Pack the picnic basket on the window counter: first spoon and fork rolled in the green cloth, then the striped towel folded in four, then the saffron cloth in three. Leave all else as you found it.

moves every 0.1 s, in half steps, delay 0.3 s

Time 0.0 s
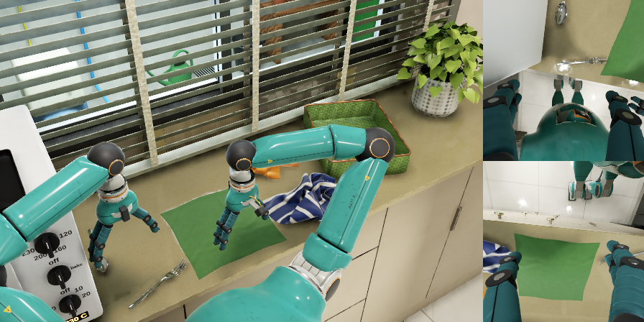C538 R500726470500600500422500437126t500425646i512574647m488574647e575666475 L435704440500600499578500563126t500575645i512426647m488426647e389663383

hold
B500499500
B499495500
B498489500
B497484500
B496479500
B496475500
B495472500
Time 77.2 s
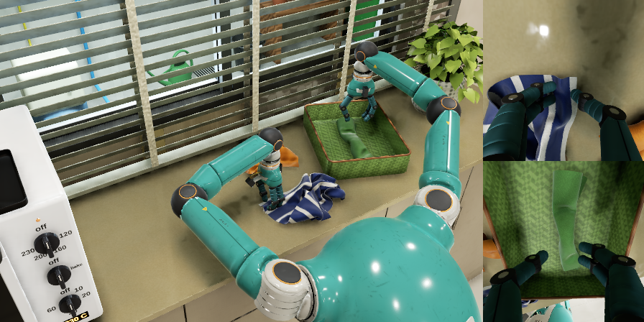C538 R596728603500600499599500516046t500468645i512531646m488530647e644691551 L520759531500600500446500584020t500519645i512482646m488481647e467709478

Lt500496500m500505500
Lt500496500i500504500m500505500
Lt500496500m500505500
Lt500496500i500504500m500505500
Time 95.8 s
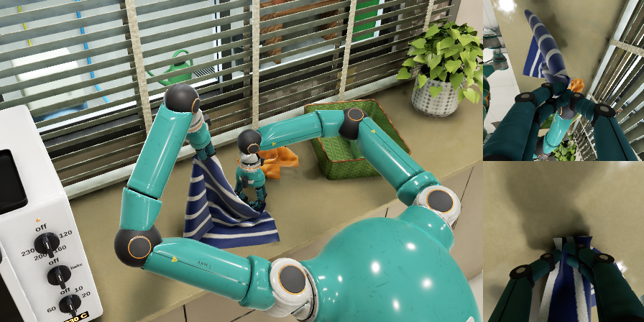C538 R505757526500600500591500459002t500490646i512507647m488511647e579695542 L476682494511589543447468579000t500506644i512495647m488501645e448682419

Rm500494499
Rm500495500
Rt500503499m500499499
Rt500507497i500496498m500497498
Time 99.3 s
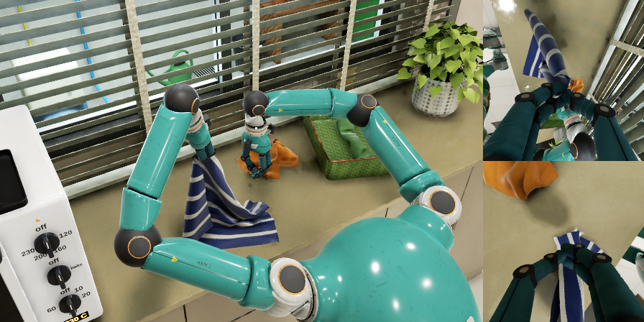C538 R509730531500600500580500439000t500496644i512504646m488503646e583682540 L476682494511590543447468579000t500505644i512495647m488501645e448682419

R497524500500492500500t500489500i500512500
R497524500500492500500
R497524500500492500500t500499500
R497524500500492500500
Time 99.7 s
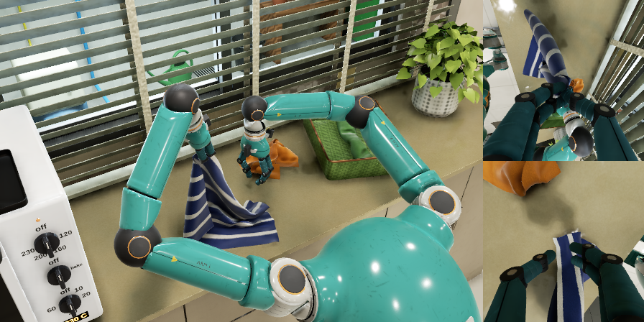C538 R509734531500600500582500443027t500477646i512520647m488522647e583684541 L476682494511590543447468579000t500505644i512495647m488501645e448682419

R497526500500492500500
R497524500500492500500
R499522498500492500500
R499516498500494500500
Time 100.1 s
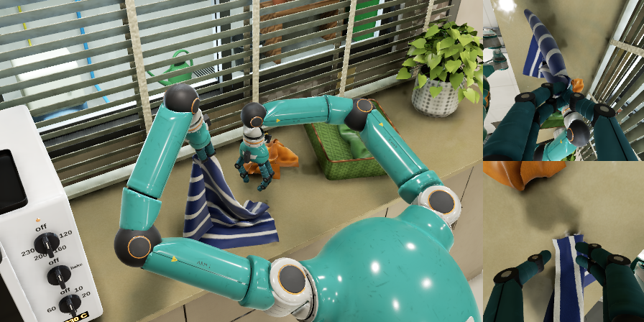C538 R508739531500600500586500448037t500472645i512526647m488526647e582687542 L476682494511590543447468579000t500506644i512495647m488501645e448682419

R499510498500496500500
hold
R500502500
hold
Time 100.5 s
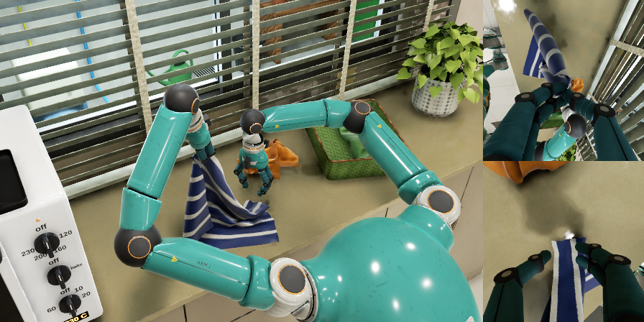C538 R508744531501600500588499453037t500472645i512526647m488526647e582689542 L476682494511590543447468579000t500506644i512495647m488501645e448682419

hold
hold
R496504498502500506500
R491510495506500511500
R485518491512500519500
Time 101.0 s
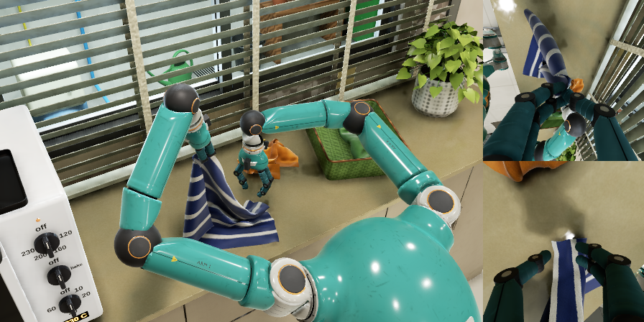C538 R508745531501600500589499454037t500472645i512526647m488526647e582690542 L476682494511590543447468579000t500506644i512495647m488501645e448682419

R481524489514500525500e519494508
R481528489511500524500
R485530491510500520500
R491532495507500512500
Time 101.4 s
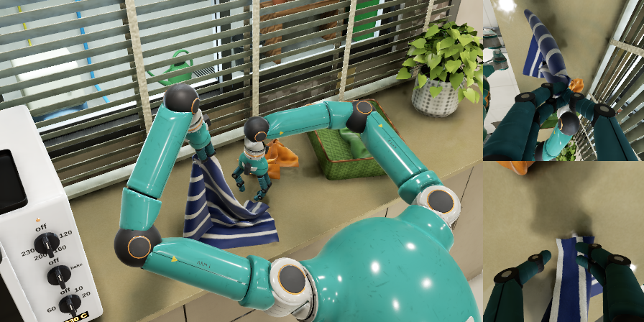C538 R505748529490599506588512454037t500472645i512526647m488527647e583690544 L476682494511589543447468579000t500506644i512495647m488501645e448682419

R496530498
R499522498
R502516499
hold
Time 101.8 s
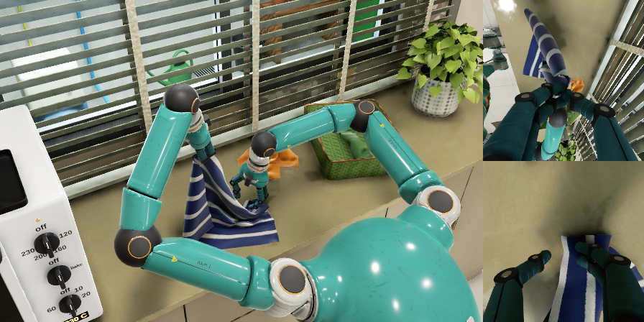C538 R502754528478597512586525455037t500472645i512526647m488527647e586690545 L476682494511589543447468579000t500506644i512495647m488501645e448682420

R500508500
hold
Ri500502501
hold
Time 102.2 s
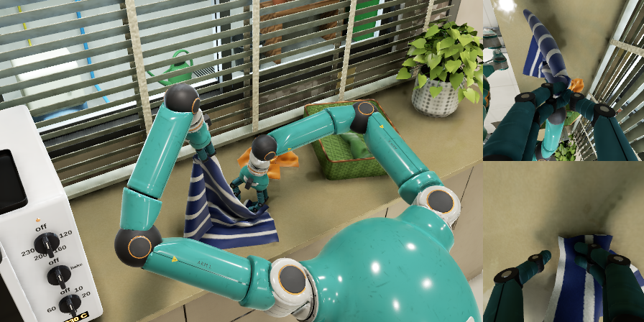C538 R502756528477597512586526455035t500472645i512525646m488525646e586692546 L476682494511589543447468579000t500506644i512495647m488501645e448682420

Ri500503501m500503501
hold
hold
R500506500i500504501m500504501
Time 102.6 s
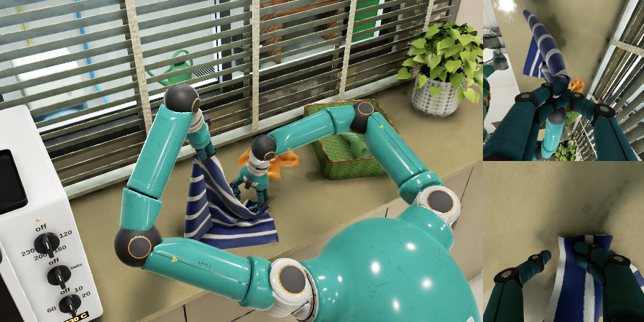C538 R502756528478597512586525455035t500472645i512525646m488524646e586692546 L476682494511590543447468579000t500506644i512495647m488501645e448682420

R498504501
R495504504
R489502506m500504501
R486502508
R486502511m500502501
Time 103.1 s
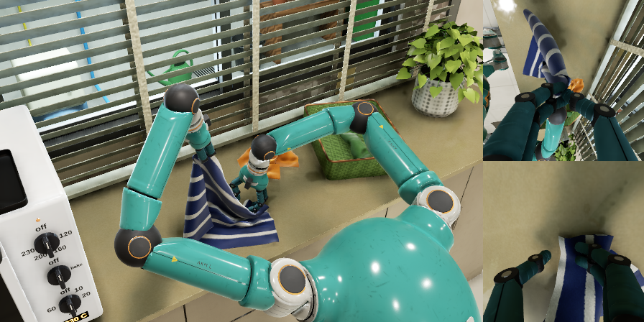C538 R502756528478597512586525455036t500472645i512526646m488526646e586692545 L476682494511590543447468579000t500506644i512495647m488501645e448682420

R486500511m500501501
R486500511
R486500508i500499500m500499501
R486500508m500499500
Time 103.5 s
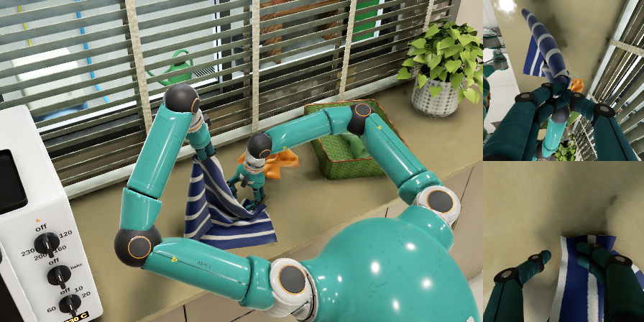C538 R499756530478597512586525455039t500472645i512528647m488528647e584692545 L476682494511589543447468579000t500505644i512495647m488501645e448682420

Ri500498499m500499500
Rm500499500
Rm500499500
hold
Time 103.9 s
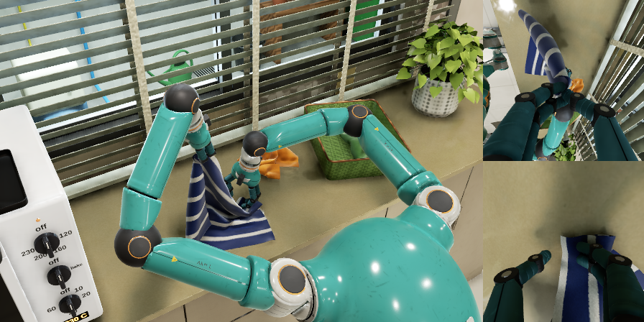C538 R496756532478597512586525455038t500472645i512528647m488528647e582693544 L476682494511590543447468579000t500506644i512495647m488501645e448682420

hold
Rm500499499
hold
R500498500
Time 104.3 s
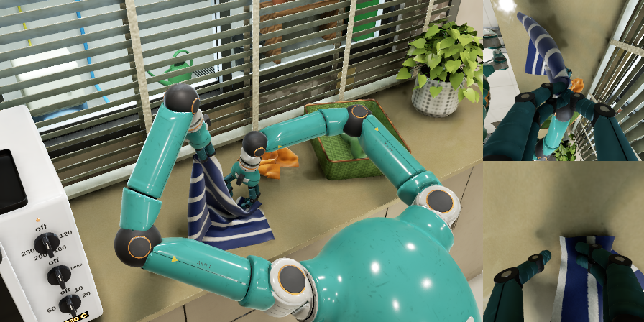C538 R496756531478597512586525455037t500472645i512526646m488527647e581693544 L476682494511589543447468579000t500506644i512495647m488501645e448682420

R500494500
R503488500498500497500i500501500m500501500
R506482501495498491500
R510480500491498485500
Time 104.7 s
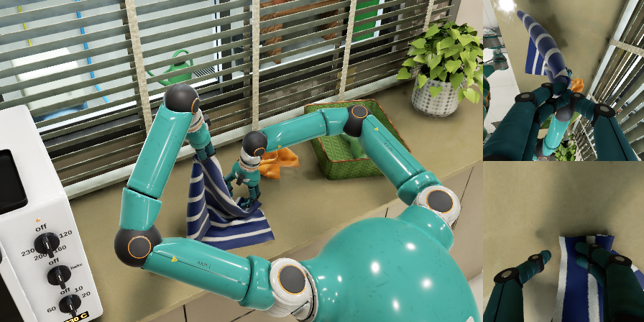C538 R496755532478597512586525455036t500472645i512526646m488526646e581693544 L476682494511590543447468579000t500505644i512495647m488501645e448682420

R516484501487496477500m500501500
R517488499488496474500
R513492497490498480500
R509494498493498488500
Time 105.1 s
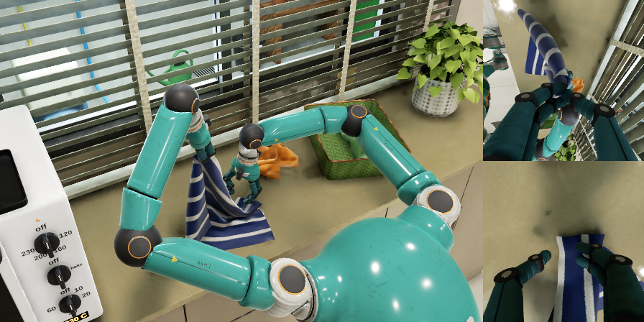C538 R498751532486599507588515455037t500472645i512527646m488526646e580692543 L476682494511590543447468579000t500506644i512495647m488501645e448682420

hold
hold
hold
hold
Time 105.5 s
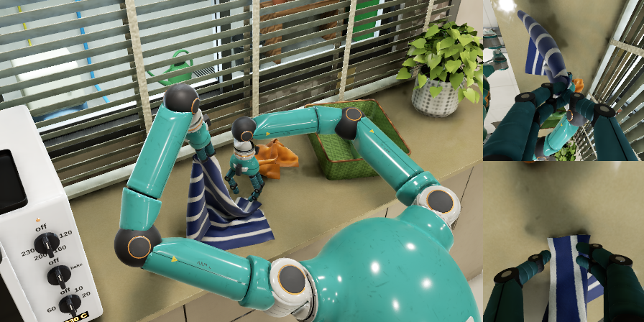C538 R501750531499600500590501457037t500472645i512527646m488527646e576693540 L476682494511590543447468579000t500506644i512495647m488501645e448682420

hold
hold
hold
hold
